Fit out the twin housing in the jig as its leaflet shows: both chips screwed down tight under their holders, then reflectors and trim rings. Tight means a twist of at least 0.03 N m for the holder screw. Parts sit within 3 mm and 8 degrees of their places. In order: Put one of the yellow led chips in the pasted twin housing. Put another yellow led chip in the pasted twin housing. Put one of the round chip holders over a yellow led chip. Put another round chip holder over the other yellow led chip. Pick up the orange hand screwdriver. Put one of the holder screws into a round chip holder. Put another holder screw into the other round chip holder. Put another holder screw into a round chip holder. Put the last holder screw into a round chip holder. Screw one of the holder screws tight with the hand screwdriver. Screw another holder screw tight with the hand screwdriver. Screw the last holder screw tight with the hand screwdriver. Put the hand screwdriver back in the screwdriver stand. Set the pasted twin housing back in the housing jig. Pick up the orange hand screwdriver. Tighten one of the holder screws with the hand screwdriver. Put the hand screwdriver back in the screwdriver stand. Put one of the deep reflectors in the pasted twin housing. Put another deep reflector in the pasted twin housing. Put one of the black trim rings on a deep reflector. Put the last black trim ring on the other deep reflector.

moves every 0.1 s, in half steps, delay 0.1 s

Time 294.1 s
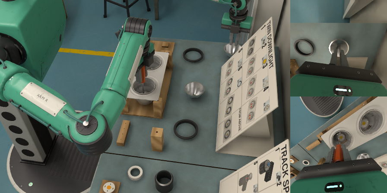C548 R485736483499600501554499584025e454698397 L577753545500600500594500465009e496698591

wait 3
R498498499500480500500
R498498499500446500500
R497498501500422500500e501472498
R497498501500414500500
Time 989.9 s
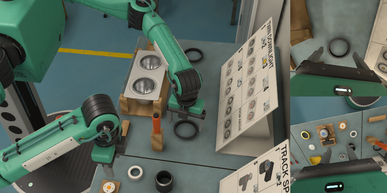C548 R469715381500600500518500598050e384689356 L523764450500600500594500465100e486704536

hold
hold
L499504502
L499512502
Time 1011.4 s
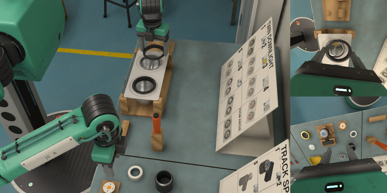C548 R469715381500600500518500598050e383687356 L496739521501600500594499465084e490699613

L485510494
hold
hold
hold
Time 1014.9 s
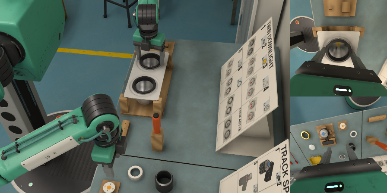C548 R469715381500600500518500598050e383687356 L493748519500600501594500465084e490703611

hold
L497502501
hold
L499502502
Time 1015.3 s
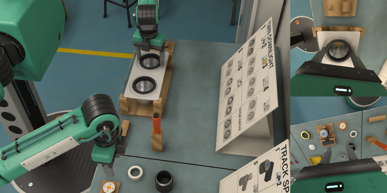C548 R469715381500600500518500598050e383687356 L492748519500600501594500465084e490704611

L499502502
hold
hold
L497504503
hold
L499498502500500500500
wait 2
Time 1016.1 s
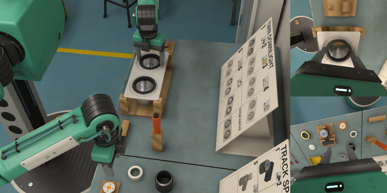C548 R469715381500600500518500598050e383687356 L493749519500600500594500465084e490704612

hold
hold
hold
hold
hold
L497498501
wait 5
L497496501
hold
L499498502
hold
hold
hold
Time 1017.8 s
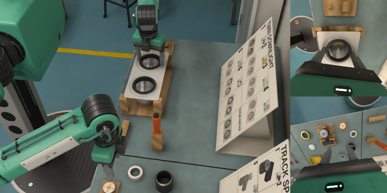C548 R469715381500600500518500598050e383687356 L493749519501600500594500465084e490704611

hold
hold
L497498501500500500516
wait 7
Re508514501 L499482504
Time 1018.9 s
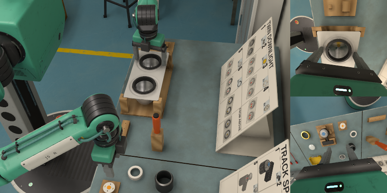C548 R469715381500600500518500598050e383687356 L492749519500600500594500465100e490704611

L499464504
L498448506
L496440509
L491438524e496446520
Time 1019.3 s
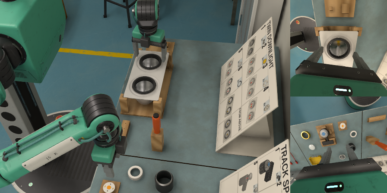C548 R469715381500600501518499598050e384689356 L492742519501600500594500465100e491702611

Re504500500 L485436539e490436537
L482438551
L483442555499500502500
L481440559e473450554
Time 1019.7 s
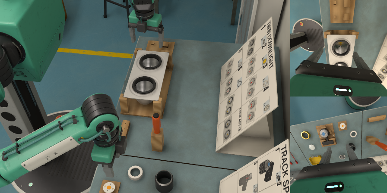C548 R469715381500600500518500598050e384689356 L490730526501600500594499465100e489691618

Re504500500 L479446560e469444559
L477448564
L477452564
L476466561
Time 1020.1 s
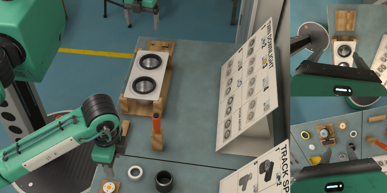C548 R469715381500600501519499598050e384689356 L486717539500600500594500465100e482681630

L480470557
L480476550
L484482541
L491490524
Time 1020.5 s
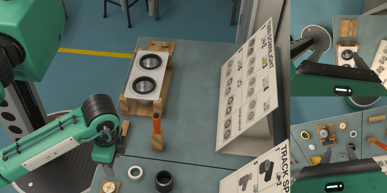C548 R469715381500600500518500598050e384689356 L482711551500600500594500465100e475680640

hold
hold
hold
hold
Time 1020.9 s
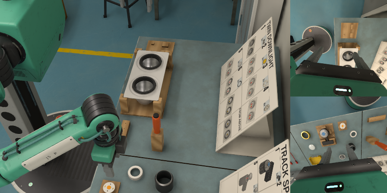C548 R469715381500600500518500598050e384689356 L481710553500600500594500465100e473680643

hold
hold
hold
hold
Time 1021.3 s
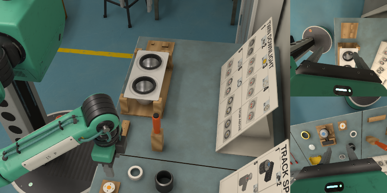C548 R469715382500600500518500598050e384689356 L481710553500600500594500465100e473680643

hold
hold
hold
hold
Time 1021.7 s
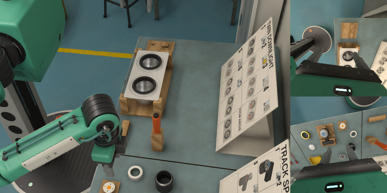C548 R469715381500600500518500598050e384689356 L481710553500600500594500465100e473680643

done
